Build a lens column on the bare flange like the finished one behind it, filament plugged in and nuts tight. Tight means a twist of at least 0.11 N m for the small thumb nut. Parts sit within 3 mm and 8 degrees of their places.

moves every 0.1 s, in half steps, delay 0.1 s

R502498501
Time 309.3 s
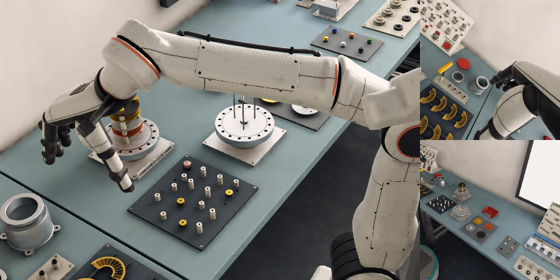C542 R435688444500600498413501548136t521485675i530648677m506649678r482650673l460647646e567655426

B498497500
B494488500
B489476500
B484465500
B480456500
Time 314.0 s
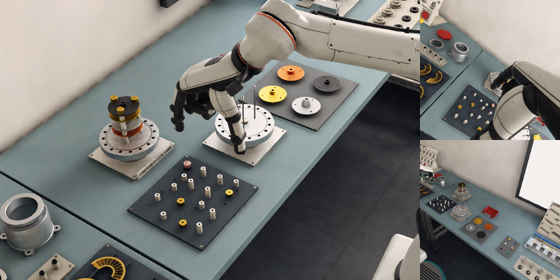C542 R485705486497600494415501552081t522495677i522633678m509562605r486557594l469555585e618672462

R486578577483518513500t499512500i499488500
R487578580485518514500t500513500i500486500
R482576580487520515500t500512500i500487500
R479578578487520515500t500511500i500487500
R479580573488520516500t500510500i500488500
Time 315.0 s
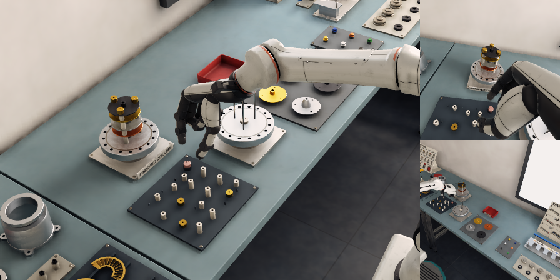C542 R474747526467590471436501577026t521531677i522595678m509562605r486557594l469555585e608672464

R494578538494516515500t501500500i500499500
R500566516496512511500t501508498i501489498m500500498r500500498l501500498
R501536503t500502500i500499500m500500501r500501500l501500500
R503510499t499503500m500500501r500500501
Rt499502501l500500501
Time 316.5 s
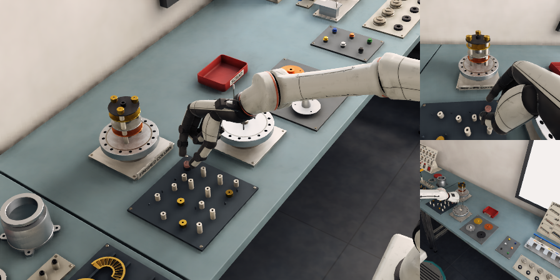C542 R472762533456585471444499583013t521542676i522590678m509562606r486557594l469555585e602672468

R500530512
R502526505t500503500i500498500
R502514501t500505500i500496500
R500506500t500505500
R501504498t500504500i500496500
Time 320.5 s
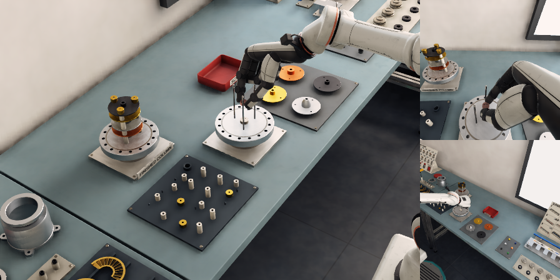C542 R508746562458585469441500581002t522550676i523584678m510563590r485561580l469559572e609672465

R504532498t501512496i502488496
R503510499t501513496i502486496
hold
Rt501508498i501491497
Rt501505499i501495498
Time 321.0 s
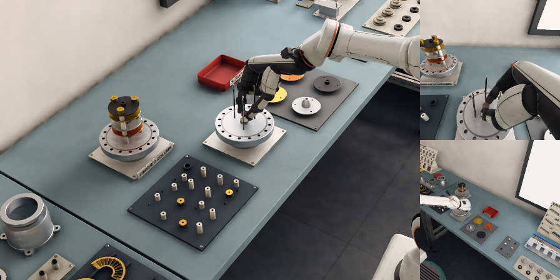C542 R509752562458585469441500581002t522550676i522583678m510564589r485561580l469559572e608672467

R501502498m499500501
R500506496
R500510496l500500501
R501512498
R500508500
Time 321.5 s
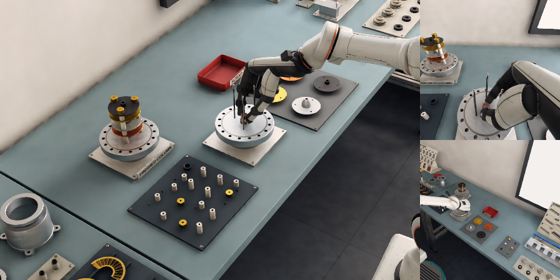C542 R509753562458585469441500581003t522550676i523584678m509564590r485561580l469559573e608672467

R500504500t500504499i500496499r500500501
Rt500501500i500499500r500499500
Rt499500500i500501500r500500499
R499502497t500499500i500501500r500500499
R499496497t500498500i500502500
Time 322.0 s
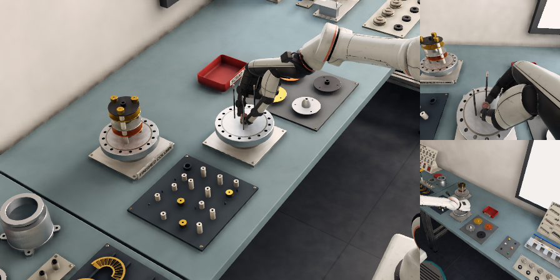C542 R509754562458585469441500581004t522549677i523584678m509564590r486561580l468559573e608672467

R498484499t500497500i500503500
R497474501t499504500i499498500m500498516r500496514l502496512
R498478499t499506500
Ri500496500l501498508
Rt500505500i501495500
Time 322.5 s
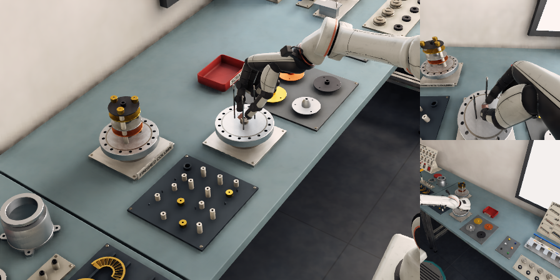C542 R508751562457585469441500581000t521551677i522584678m509562604r486557593l470555584e608672467

Rt500505500
Rt500505500i500495500
R499498497t500505500i500495500
R502498497i501495500
Rt500501500i500497500m500499500
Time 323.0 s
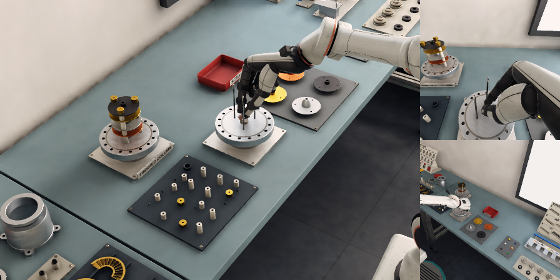C542 R508751562458585469441500581000t521558677i523578679m509563605r486557594l470555585e608672467

Rt500507498i501493498m500499498r500501499l500500499
Rt501513496i502488496m500499495r500500496l501501496
Rt502517494i503484494r500500496
Rt501514495i502486495m500500495r500500496l501501496
Rt501514495i502486495m500500496r500500496l501501496
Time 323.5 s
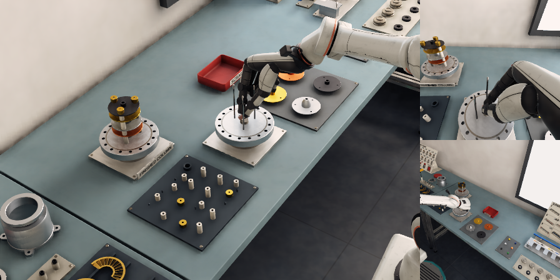C542 R508751562458585469441500581000t522560677i524576678m509563602r486557590l470556581e608672467

R500504496m500500496r500501496
R499512497t502515495i503485495m500500496r500501496l500501497
R500518496t501514495i502487495m500500496r500501496l500501497
R501524494500500500500t501505498i501495498m500500496r500501497
R500530496t500504499i500496498m500499497r500502499l501500500
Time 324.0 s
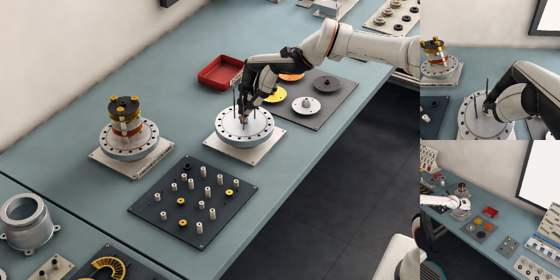C542 R508751562457585469441499581000t521564675i524573678m509564596r486558583l470558575e608672467

R500534496m500498500r500501502l500499502
R500536496m500499502
Rt500504499r499500502l500499502
hold
Rm500499501r500500501l501500501
hold
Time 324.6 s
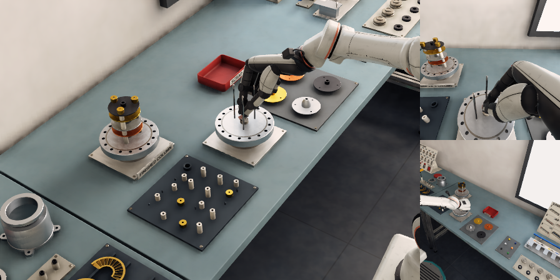C542 R508751562455584470441498581000t522564676i524574677m509562597r486559586l470557578e608672467

R500530496
R501524498
R500522500
R498522499
R497522498
R498522496
